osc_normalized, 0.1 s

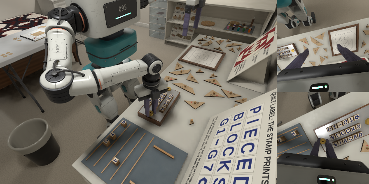R 419 -153 829, 0 0 -100, 44 90 0, 23. L 339 340 1037, 0 0 -100, 0 100 0, 128. Base. Camera 691 -540 1387, -49 56 -67, 77 63 -4

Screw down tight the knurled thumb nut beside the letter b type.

[0.000, 0.000, 0.000, 0.001, 0.002, -0.304, 0.77, 0.000, 0.000, 0.000, 0.000, 0.000, 0.000, -1.00, 0.000, 0.000, 0.000]
